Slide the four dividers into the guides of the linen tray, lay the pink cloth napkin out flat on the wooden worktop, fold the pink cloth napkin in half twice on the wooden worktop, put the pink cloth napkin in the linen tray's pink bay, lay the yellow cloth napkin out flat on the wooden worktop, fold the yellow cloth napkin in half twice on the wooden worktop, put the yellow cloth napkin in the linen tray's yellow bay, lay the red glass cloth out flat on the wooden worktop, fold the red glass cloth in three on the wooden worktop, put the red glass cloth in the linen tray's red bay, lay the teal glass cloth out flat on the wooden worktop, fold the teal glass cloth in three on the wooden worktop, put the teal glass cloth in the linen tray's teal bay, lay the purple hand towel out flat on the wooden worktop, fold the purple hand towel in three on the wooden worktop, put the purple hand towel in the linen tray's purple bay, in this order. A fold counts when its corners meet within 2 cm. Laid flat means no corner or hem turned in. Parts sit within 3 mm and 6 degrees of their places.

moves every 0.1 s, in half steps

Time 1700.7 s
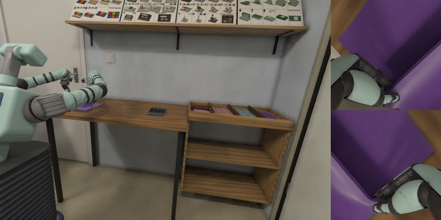C515 R359572557492574433509567574000t511531606i521538604m503542606e396538504 L301572566489575434488433426000t513469606i518457606m503459605e251541526

hold
hold
hold
hold
R502500498 L498500498
R502504500 L498504500
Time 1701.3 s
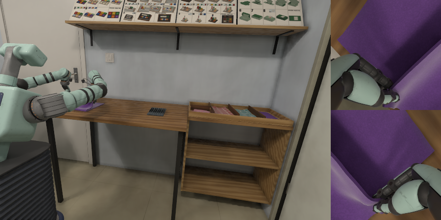C515 R359573557492574434509567574000t511531606i521538604m503542606e396539504 L301572566488575435487434426000t513469606i518457606m503459605e251542526

R500506502 L500506502500498500500
R500506502 L500508502
R502508502 L500510502
R502508502 L500510504
R500508502500502500500 L500510504
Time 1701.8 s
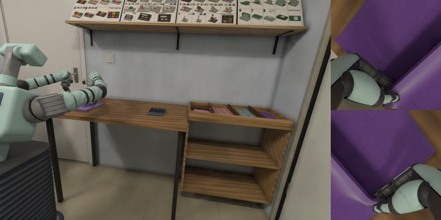C515 R359576558492574434509567574000t511531606i521538604m503542606e395541505 L301575567489575434488433426000t513469606i518457606m503459605e253544526

R500508502 L500510502
R502506502 L498506500
R502502500 L498504498
R500500498
Re487512506
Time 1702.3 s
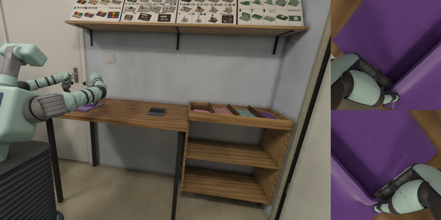C515 R359578560491574434510567574000t511531606i521538604m503542606e394542505 L301578568489575434488433426000t513469606i518457606m503459605e253546526

hold
hold
R502496498 L500496500
R502496500 L500496502
R500498504 L500496502
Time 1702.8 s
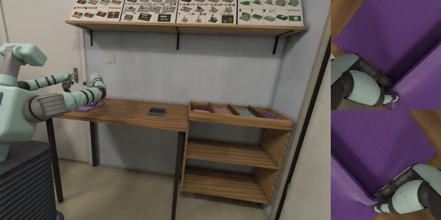C515 R360578560491574434510567574000t511531606i521538604m503542606e393543505 L302578569489575434488433426000t513469606i518457606m503459605e254545526

R498498504498498500500 L500496502
R498496502
R500496500 L500496500
R500496498
hold
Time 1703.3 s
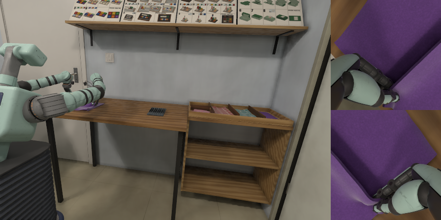C515 R359578562492574433509568573000t511531606i521538604m503542606e390543506 L302578570489575434488433426000t513469606i518457606m503459605e256545526

hold
hold
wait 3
R502496496504500500500t503519494i495493497m501494497 L497496494502500500500t501483494i499510496m500504498
R502498496508500499500t502514496i496496499m500496498 L497496492504500500500t500488496i499505498m500501499
R502498496508500499500t502502498i498505500m500505499 L499496494506500499500t500500498i500493500m500492500
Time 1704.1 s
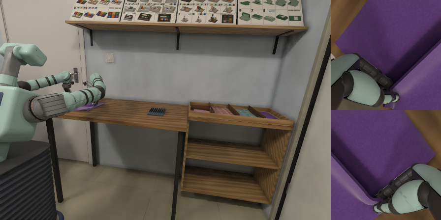C515 R360578562492576435509565575000t511532606i519540605m504542606e392543506 L302578570489576435488434425000t513469606i518457606m503459605e254545526

R500496496508502499500t502504499i499503501m500501499 L500496496508500497500t500497499i500498500m501496500e498516500
R500496496508502499500t502499498i499509500m501506499 L499496494508500497500t500503499i500494499m501491500
R500496496508500499500t502504498i499505499m500501499 L497496494506500499500t499502500i500497499m501495501
R502496498508500499500t502497498i499510498m500506499 L498494496508500499500t499507499i500492498m500491500
R502496498508500499500t502498499i499506499m500503500 L500496496508500499500t500503500i500497500m500498500
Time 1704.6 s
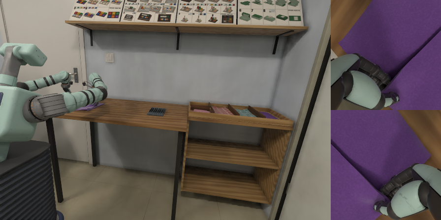C515 R360578562492580441511560580003t513532604i518548605m503548605e396544504 L302578570490580441487440421009t513471604i518450605m504449605e251548526

R500496496508500499500t501492499i499509499m500507500 L500496496508500499500t500505500i500496501m500497500
R498496498508500499500t500494501i500503501m500504501 L500496498508500499500i500498501m500498500
R500496498508500499500t499495501i501502501m500504500 L498496498508500497500
R500496498508500499500t499497501 L498494498508500497500t500502500i500498500
R500496498508500499500m500502500 L500494498508500499500m500499500
